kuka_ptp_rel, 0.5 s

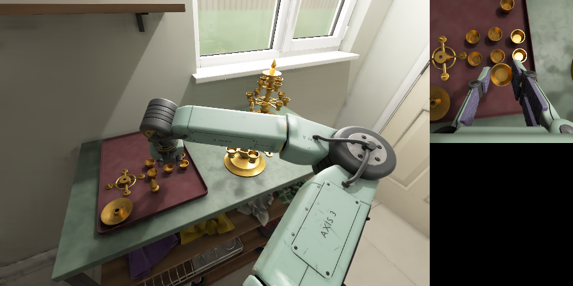R joints 50 105 -74 129 -94 80 65, 672 144 115, 46 15 -88, 31 -95 0, 36. Torso joints 619. Base. Camera 242 -1 521, 79 -1 -62, -1 -100 0

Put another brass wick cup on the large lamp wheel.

PTP_REL {A1 1.75, A2 -2.07, A3 0.59, A4 -5.19, A5 2.40, A6 -1.45, A7 -13.81}
GRIP(27.5)
